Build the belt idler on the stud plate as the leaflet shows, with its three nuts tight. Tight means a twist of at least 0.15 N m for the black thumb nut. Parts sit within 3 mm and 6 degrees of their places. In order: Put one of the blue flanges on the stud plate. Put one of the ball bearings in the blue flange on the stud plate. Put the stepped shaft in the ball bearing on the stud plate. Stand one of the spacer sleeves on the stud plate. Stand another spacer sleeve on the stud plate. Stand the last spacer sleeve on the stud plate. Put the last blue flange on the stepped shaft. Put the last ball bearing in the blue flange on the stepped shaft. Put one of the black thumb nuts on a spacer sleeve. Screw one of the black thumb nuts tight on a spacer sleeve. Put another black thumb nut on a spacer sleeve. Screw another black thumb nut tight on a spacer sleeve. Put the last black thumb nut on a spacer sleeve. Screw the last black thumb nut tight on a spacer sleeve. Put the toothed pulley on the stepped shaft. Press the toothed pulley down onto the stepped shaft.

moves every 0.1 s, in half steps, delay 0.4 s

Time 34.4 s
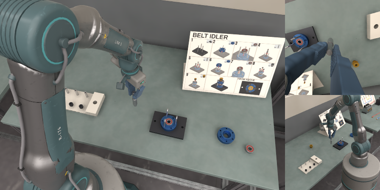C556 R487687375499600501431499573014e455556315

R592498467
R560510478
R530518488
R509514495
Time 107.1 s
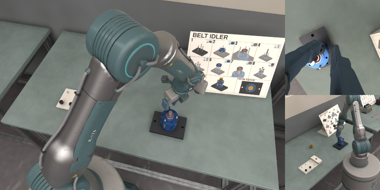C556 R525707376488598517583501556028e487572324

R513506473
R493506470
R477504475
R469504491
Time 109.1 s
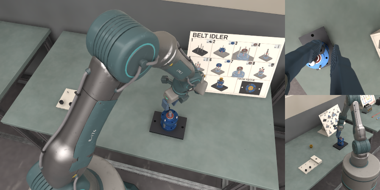C556 R525707376488598517583501556028e487572324

R507504477
hold
R497504487
hold
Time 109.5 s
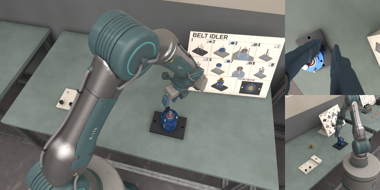C556 R527707380487598516583502556030e488574326

hold
hold
R488504488
R483506480
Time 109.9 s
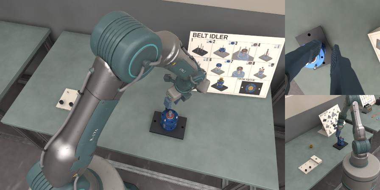C556 R528708377488598517583501556027e489573324

R474506489
R471506506
R482506522
R499506529
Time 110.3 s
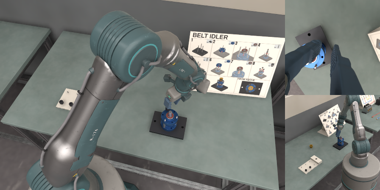C556 R528708377488598517583500556027e489573324

R517506520
R526506506
R524506487
R513506473
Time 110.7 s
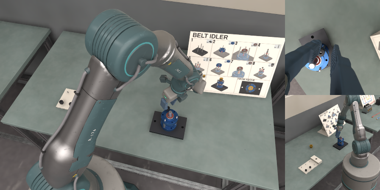C556 R525708377488598516583501556028e487572325

R495506469
R478506476
R470506492
R469506509
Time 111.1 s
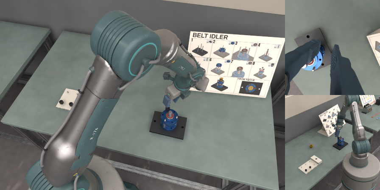C556 R528708379487598516583502556029e489574326

R482506522
R497506528
R515506519
R524506505
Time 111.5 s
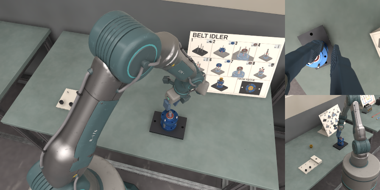C556 R527708375488598517583501556027e488572323

R523506489
R512506475
R494506471
R480506477
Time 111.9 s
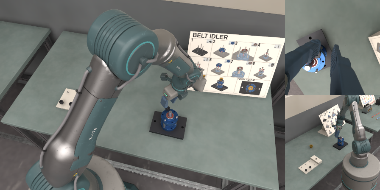C556 R526708379488598516583501556030e488573326

R471506490
R470506507
R481506520
R497506528
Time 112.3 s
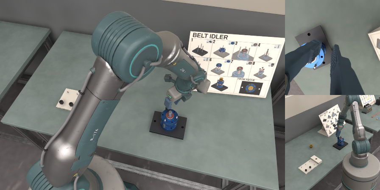C556 R529708377488598517583501556027e489573324

R514506520
R523506507
R522506491
R516506477504500497500
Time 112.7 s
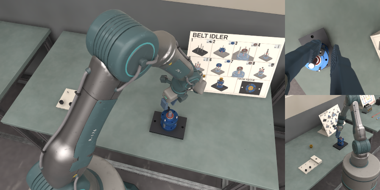C556 R525708377488598516583501556028e487572325

R499506475
R486504480
R485498490
R487492496498492495500
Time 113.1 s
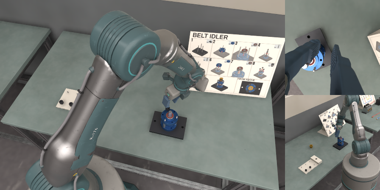C556 R528708379487598516583502556030e489574326

R474494489486458482500
R461498479476426468500
R469508482478438471500
R487516491489472486500
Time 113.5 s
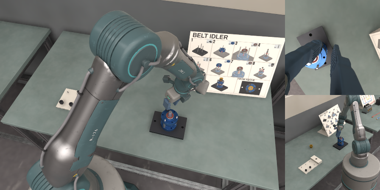C556 R527708376488598517583501556028e488573324

R500516496
R502510496
hold
R496498498
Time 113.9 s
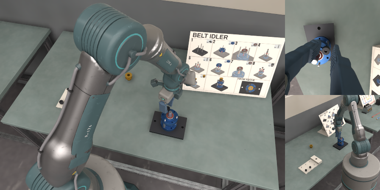C556 R522708374500600503558498582029e481570327

hold
hold
hold
R495498497500500500471
